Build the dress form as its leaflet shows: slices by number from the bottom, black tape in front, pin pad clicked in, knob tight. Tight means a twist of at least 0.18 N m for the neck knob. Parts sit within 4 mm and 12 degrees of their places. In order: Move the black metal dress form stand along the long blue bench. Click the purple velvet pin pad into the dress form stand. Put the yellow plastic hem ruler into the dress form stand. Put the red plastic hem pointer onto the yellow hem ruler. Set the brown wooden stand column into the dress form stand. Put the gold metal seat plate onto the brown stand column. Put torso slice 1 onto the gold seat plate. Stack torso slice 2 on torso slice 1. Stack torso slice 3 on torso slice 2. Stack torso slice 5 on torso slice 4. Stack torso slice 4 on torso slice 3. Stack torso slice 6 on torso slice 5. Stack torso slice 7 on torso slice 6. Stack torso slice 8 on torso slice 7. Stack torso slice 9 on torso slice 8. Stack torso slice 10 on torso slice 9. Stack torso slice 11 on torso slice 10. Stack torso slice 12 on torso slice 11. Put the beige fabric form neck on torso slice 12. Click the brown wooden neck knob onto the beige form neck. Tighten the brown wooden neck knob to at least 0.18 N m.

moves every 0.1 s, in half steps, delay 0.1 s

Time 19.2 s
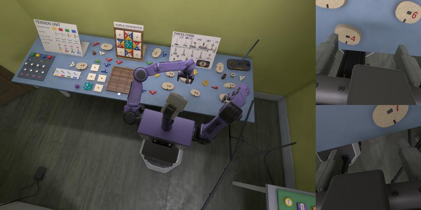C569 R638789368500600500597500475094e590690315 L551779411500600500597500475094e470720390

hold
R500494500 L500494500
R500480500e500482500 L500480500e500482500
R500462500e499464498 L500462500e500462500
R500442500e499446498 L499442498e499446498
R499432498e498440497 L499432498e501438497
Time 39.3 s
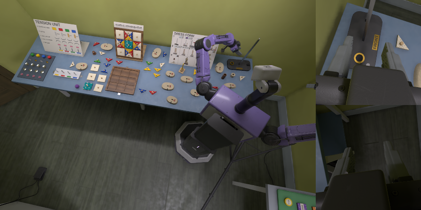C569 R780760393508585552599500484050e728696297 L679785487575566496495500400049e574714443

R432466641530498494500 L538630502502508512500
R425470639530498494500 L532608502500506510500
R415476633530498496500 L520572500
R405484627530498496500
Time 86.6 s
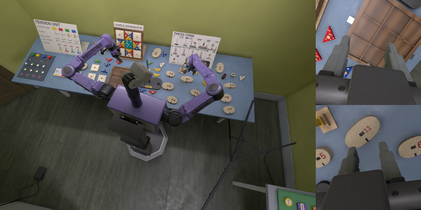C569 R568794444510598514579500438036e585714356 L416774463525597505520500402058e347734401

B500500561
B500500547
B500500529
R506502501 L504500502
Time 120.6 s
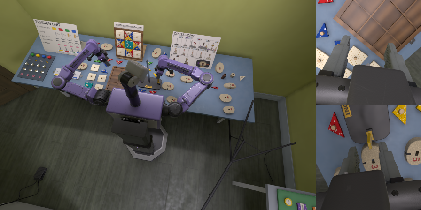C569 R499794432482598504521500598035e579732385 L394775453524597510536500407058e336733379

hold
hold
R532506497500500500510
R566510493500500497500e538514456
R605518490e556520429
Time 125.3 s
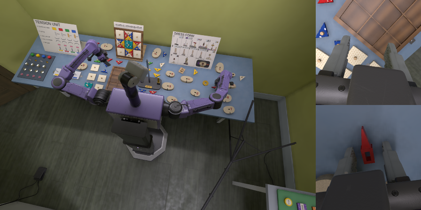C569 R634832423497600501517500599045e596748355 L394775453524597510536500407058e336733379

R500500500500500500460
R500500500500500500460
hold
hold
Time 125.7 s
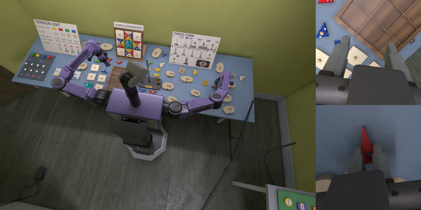C569 R634832423497600501517500599017e596748355 L394775453524597510536500407058e336733379

hold
R500486500
R500464497
R500444497
R500432497
R499442498
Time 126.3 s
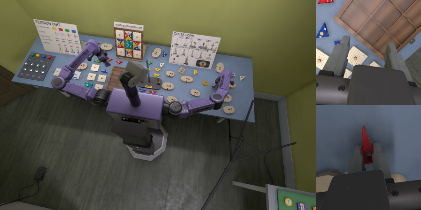C569 R634828423497600501517499599018e596746353 L394775453524597510536500407058e336733379

R500462500e501498492
R500482500
hold
hold
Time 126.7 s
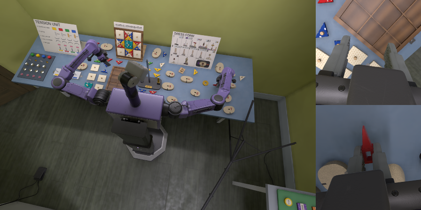C569 R634821423497600501517499599018e597745351 L394774453524597510536500407058e336733379

hold
hold
R465492502
R430484505
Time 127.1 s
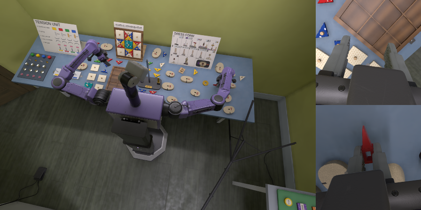C569 R634820423497600501517500599018e597745351 L394775453524597510536500407058e336733379

R394476508
R370468510
R358466509
R352466511
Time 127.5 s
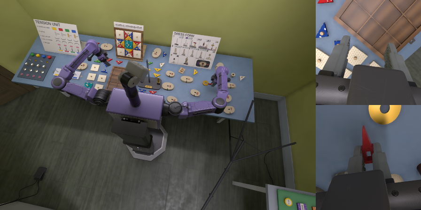C569 R621817424497600501517499599018e598744345 L394774453524597510536500407058e336733379

R350468509
R350468509
R349466508
R348464509
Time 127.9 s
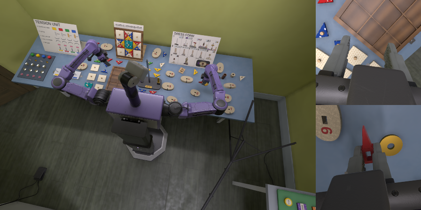C569 R599812425497600501517499599018e598742342 L394775453524597510536500407058e336733379

R348464509e499496527
R349464508
R349464508
R350464509
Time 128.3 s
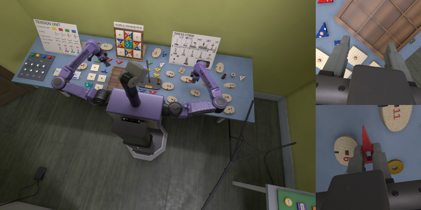C569 R576807426497600501517499599018e598741345 L394775453524597510536500407058e336733379

R349464511
R350466512e480484580
R350466512
R350466512
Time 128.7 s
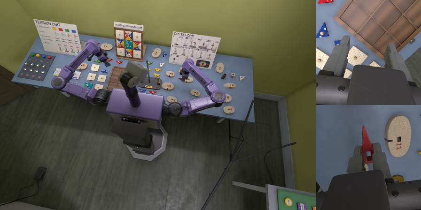C569 R553802428497600501517499599018e596738355 L394774453524597510536500407058e336733379

R352466511
R352464511
R352466508e443468596
R355468509e432472599
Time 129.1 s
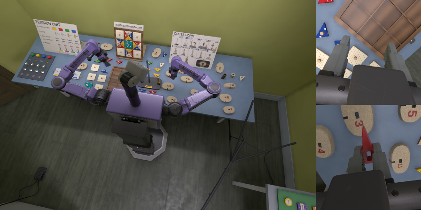C569 R530796430497600501517500599018e590734369 L394775453524597510536500407058e336733379

R365480509
R378494510
R399516509
R419532510
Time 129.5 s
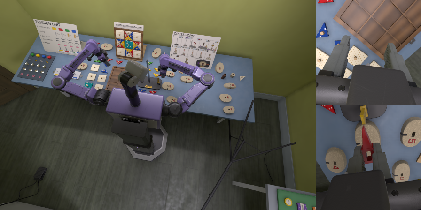C569 R509793431497600501517500599018e580730383 L394774453524597510536500407058e336733379

R449530507
R472520505
hold
R497504500500500500500
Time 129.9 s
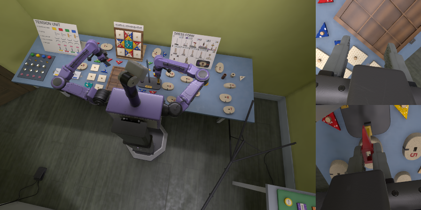C569 R499797432497600501517500599018e573730390 L394775453524597510536500407058e336733379

hold
hold
R501512502e501516502
R503522500
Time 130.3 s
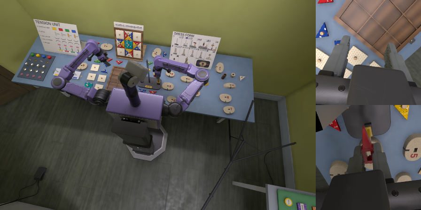C569 R498797432497600501517500599018e572730391 L394775453524597510536500407058e336733379

R503528500
R503528500
hold
R500512500
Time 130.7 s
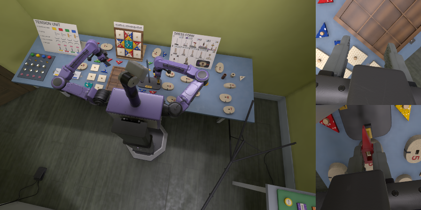C569 R499801432497600501517500599018e573733391 L394775453524597510536500407058e336733379

hold
hold
hold
hold
R500518500
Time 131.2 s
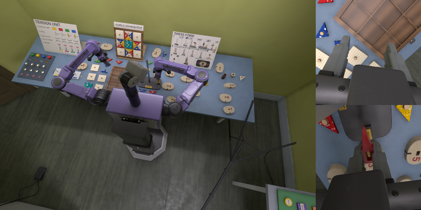C569 R499802432497600501517500599018e573734391 L394775453524597510536500407058e336733379

R499538498
R499556498
R500564500e496534505
R500564500e497538507
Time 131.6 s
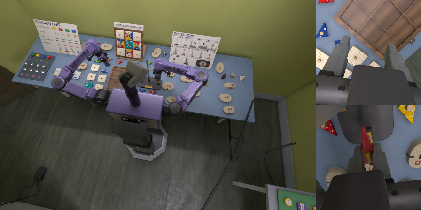C569 R499808432497600500517500599018e572736392 L394775453524597510536500407058e336733379

R500562500e496538505
R499552498e497528507
R500544497e497524502
R500528500
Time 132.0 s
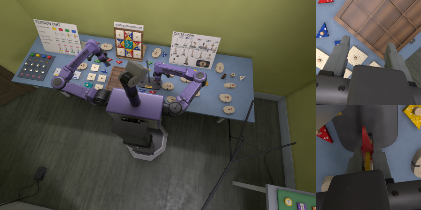C569 R498816432497600500517500599018e571741393 L394774453524597510536500407058e336733379

hold
R500506500
hold
hold
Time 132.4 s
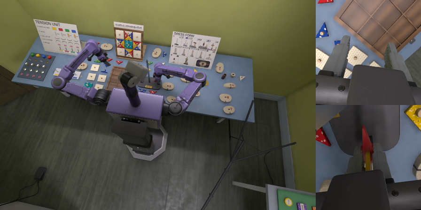C569 R499819432497600501517500599018e571743393 L394775453524597510536500407058e336733379

hold
hold
R500500500500500500520
hold
hold
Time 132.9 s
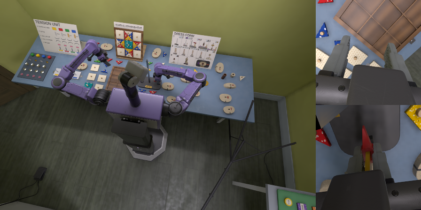C569 R498819432497600501517500599019e571743393 L394775453524597510536500407058e336733379

hold
R502494499
R509466499
R515432497
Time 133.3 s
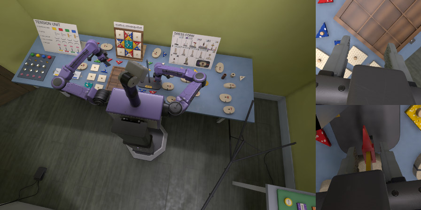C569 R498819432497600501517500599038e571743393 L394775453524597510536500407058e336733379

R524394496e524446476
R533376494500502500519e530440467
R557386494501510502500e545452449
R583412496504520502500
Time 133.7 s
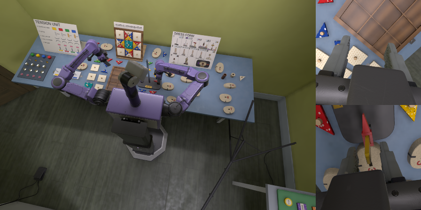C569 R501809432497600501517499599038e575736390 L394775453524597510536500407058e336733379

R614450499506532505500
R634480499509540506500
R646502500510548508500e575520384
R652512501510550508500e567528380
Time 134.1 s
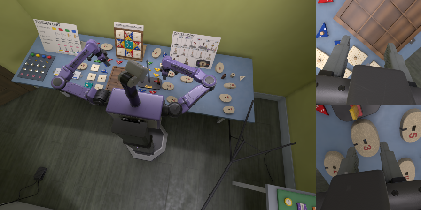C569 R516796431495600505530497595052e585732378 L394775453524597510536500407058e336733379

R652514501510550508500e555534383
R653514503511550505500
R653514503511550505500
R652514501511550505500
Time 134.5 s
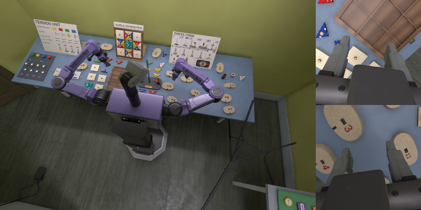C569 R536797432493599511551494586057e594737360 L394774453524597510536500407058e336733378

R652514501512550506500
R652514501512550506500
R655514502512552506500
R655514502512552506500
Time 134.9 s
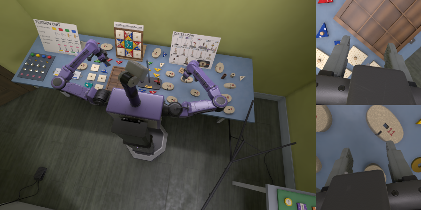C569 R562800433493598520574491567057e598739345 L394775453524597510536500407058e336733378

R656512503512550506500
R658512502512550506500
R658512502512550506500
R658512502512550506500
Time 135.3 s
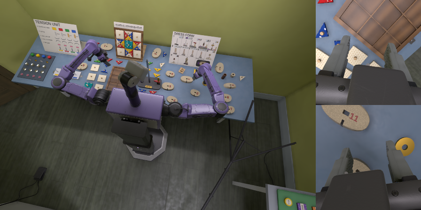C569 R585802434496596527589492544057e599741336 L394775453524597510536500407058e336733378

R656512500513550505500
R656512500513550505500
R655514499513552505500
R655514502512550506500
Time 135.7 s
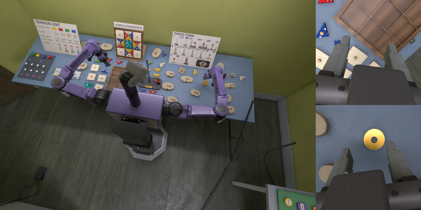C569 R609804434500594533598493518057e599742333 L394775453524597510536500407058e336733378

R655514502512550506500
R650512502512550506500
R635510501511544505500e499504540
R612508500510538503500e498506538
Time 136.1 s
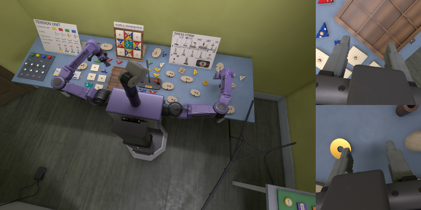C569 R633806435506592538600497492057e599742337 L394774453524597510536500407058e336733378

R576504501e499506527
R540500501504514499500
hold
hold
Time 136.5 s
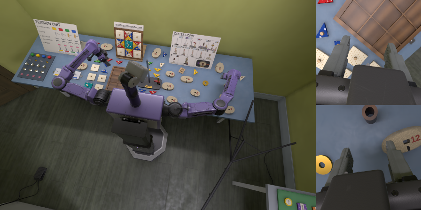C569 R648807435510591540597500476057e598742342 L394774453524597510536500407058e336734379

hold
hold
R507508517509500499500
R514516534518500495500
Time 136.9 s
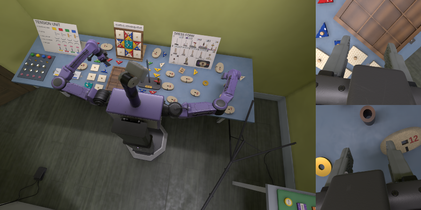C569 R648807435511591541597499475057e598742342 L394774453524597510536500407058e336734379

R521524554529500492500
R525528563536500489500
R525530568539500490500
R526530565539500490500
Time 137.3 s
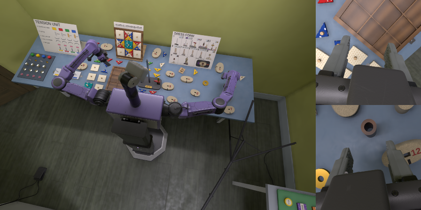C569 R650810440513586549597500475057e598744345 L394775453524597510536500407058e336734379

R523532554532500490500
R520536542526502492500
R512542528
R508544514
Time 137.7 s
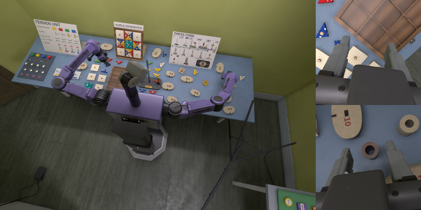C569 R653815450517574565597500475057e597747351 L394774453524597510536500407058e336734379

R503536505
hold
R500510500502500499500
R500502500
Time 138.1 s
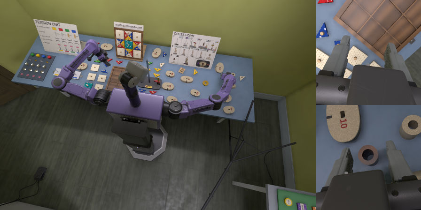C569 R654821452518571568597500474057e596750354 L394775453524597510536500407058e336734379

hold
R500500500500500500460
R500500500500500500460
R500500500500500500464
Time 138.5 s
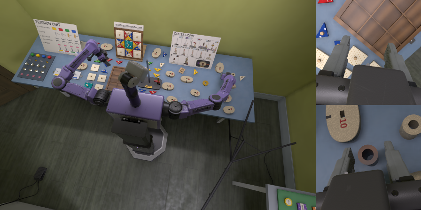C569 R654821452518571568597500474036e596751354 L394775453524597510536500407058e336734379

hold
R500496500
R499476498
R499452498
R499436498
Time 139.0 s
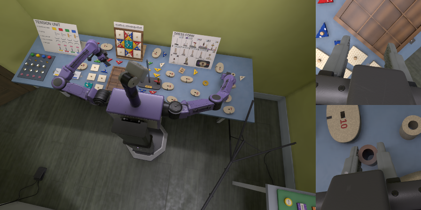C569 R654820452518571568597500474028e596750354 L394775453524597510536500407058e336734379

R500432500
R500450500
hold
hold
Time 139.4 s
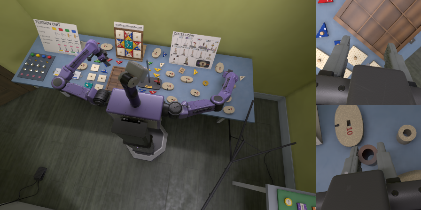C569 R654811452518571568597500474028e597746350 L394775453524597510536500407058e336734379

hold
hold
R468484500500496500500
R438468502500494500500
R402448503500490500500
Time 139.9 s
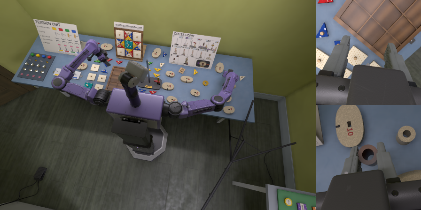C569 R654810452518571568597500475028e597746349 L394775453524597510536500407058e336734379

R382436502501488502500
R370428503501486502500
R366426504501484502500
R366426504500484500500
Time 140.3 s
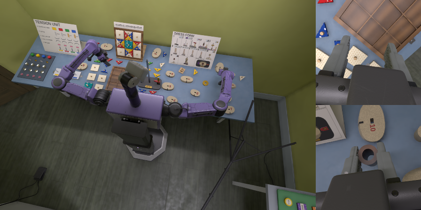C569 R638801452515571569598500480028e599743339 L394775453524597510536500407058e336734379

R365426502500484500500
R365426502500486500500
R363426503500486500500
R363428503500486500500
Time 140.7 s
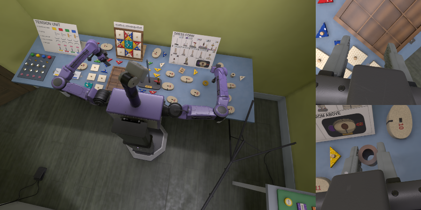C569 R618790452509571570599500487028e599743331 L394775453524597509536500407058e336734379

R363428503500484500500
R362430501500484500500
R362428501500484500500
R362428501500484500500
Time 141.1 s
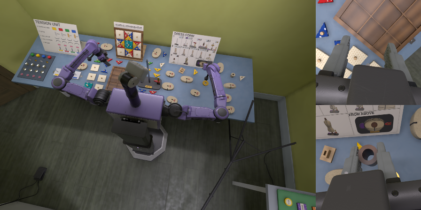C569 R597779452504570571600500495028e598743330 L394775453524597510536500407058e336734379

R362430501500486500500
R365430502500486500500
R365428502498486501500
R365428502498484501500
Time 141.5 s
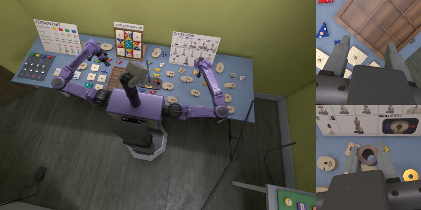C569 R576769452499570571600499502028e599741333 L394775453524597510536500407058e336734379

R365426502500484500500e497466558
R365428502500484500500e494460561
R365428502501486502500e490458566
R365428502501486502500
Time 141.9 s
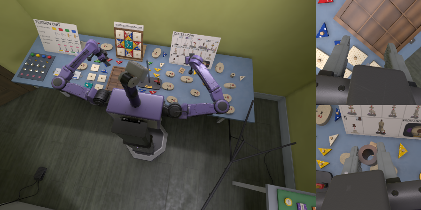C569 R556757452493570571600499510028e598735341 L394774453524597510536500407058e336734379

R362428501501486502500
R363430503500484500500
R365430502500484500500
R365430502500484500500e458434576
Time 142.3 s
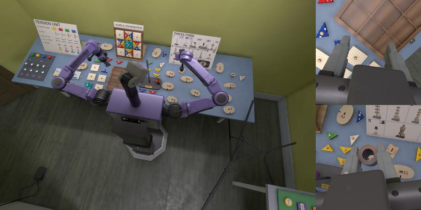C569 R535747453488570570599500517028e595727352 L394775453524597510536500407058e336734379

R366428501500486500500e451434573
R365428499500486500500e444434573
R366428501501486502500
R366428501501484502500
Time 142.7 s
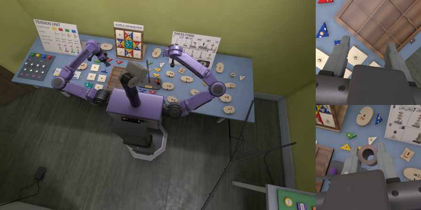C569 R515736453483570569597500525028e588716364 L394775453524597510536500407058e336734379

R369430501501486502500
R381436500501486502500e429446552
R400448499500490500500
R431466499500492500500
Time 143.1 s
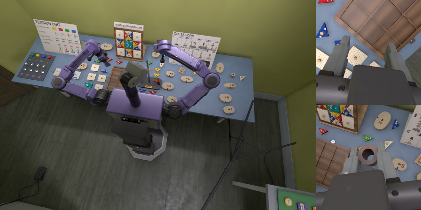C569 R495725453478570567595500532028e577706373 L394775453524597510536500407058e336734379

hold
hold
hold
hold
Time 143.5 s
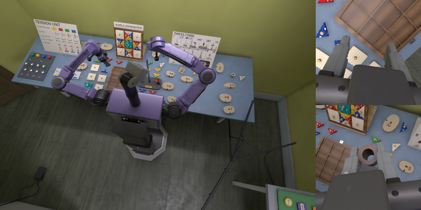C569 R486721453476571567594500535028e571702376 L394775453524597510536500407058e336734379

hold
B499500500
B491500500
B476500500
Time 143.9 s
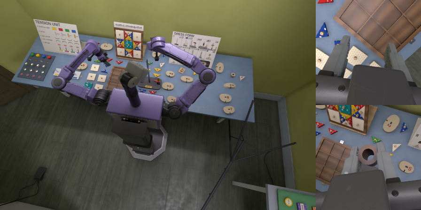C569 R486721453475570567594500535028e571702376 L394775453524597510536500407058e336734378

B459500500
R499492484503500500500 B449500500
B447500500
B453500500
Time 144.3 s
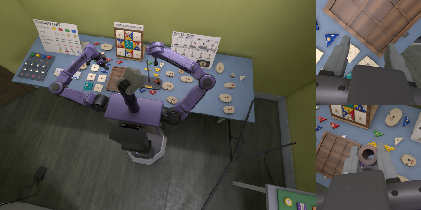C569 R485722443475571566594500535028e569702363 L393775444524597509536500407058e333733365

B466500500
B484500500
hold
hold
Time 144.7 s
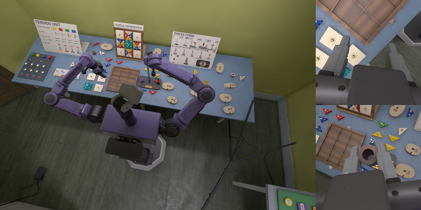C569 R481720423475570567594500535028e566702348 L389774424524597510536501407058e331734351

hold
hold
hold
R492510520
